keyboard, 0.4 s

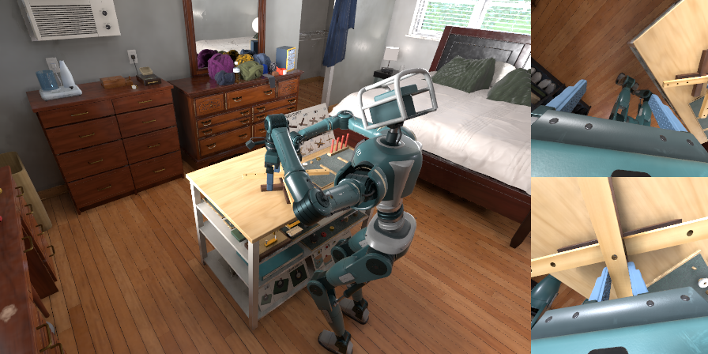R 167 875 1370, 0 100 0, -14 0 99, 30. L 44 591 891, 0 100 0, 23 0 97, 110. Base. Camera 978, 1 55 83, 100 -3 0

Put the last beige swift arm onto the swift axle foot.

R> f4 x30
